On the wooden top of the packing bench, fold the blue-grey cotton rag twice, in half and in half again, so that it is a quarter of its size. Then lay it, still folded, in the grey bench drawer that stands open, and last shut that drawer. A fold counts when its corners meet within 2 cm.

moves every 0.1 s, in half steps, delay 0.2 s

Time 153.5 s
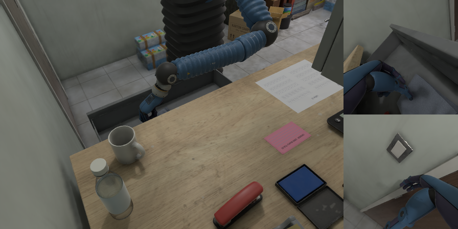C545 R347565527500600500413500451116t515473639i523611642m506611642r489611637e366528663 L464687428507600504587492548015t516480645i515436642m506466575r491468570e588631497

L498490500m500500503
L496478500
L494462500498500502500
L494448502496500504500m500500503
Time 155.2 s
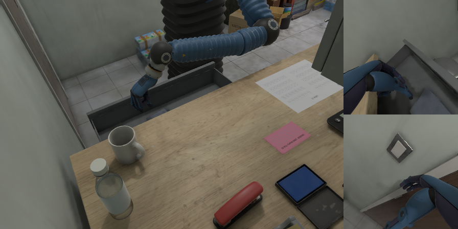C545 R347565527500600500413500451116t515473639i523611642m506611642r489612637e366528663 L457665430501600500584500555013t517479644i515436642m506466580r491468570e587628494

L448464554487472511500
L440478561485470511500
L437488565483470511500
L435492565483470513500
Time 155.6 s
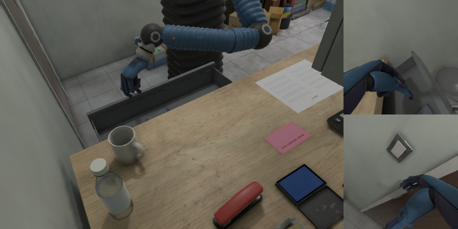C545 R347565527500600500413500451116t515473639i523611642m506611642r489612637e366528663 L447653439493599492572510569013t517479644i515436642m506466580r491468570e581634497

L437502565483470513500
L442508560481470511500
L452522552479470512500
L463538541477472512500
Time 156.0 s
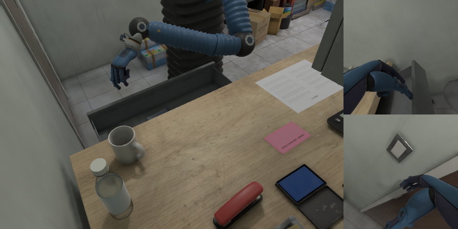C545 R347565527500600500413500451116t515473639i523611642m506611642r489612637e366528663 L433652451487597479553525581013t517479644i515436642m506466580r491468570e567648507

L478560528475476510500
L491576517471478508500e493542561
L499588510468480506500e498538558
L501594508468480506500e496536558
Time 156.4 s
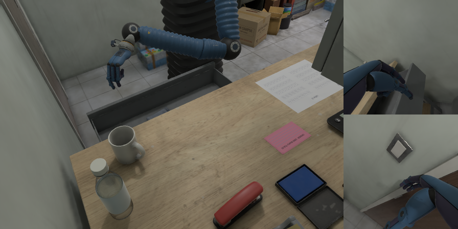C545 R347565527500600500413500451116t515473639i523611642m506611642r489612637e366528663 L425660458485591461533542585013t517479644i515436642m506466580r491468570e557660521

L500594506469480508500e488532557
L502590504471480508500e482526552
L502572504476484506500
L500550504482488505500
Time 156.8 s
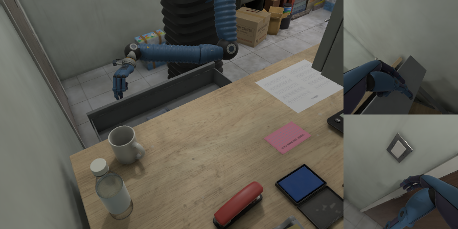C545 R347565527500600500413500451116t515473639i523611642m506611642r489612637e366528663 L425679458488579440518561577013t517479644i515436642m506466580r491468570e557668533

L500526504490494503500
hold
L502496500498500500500
hold
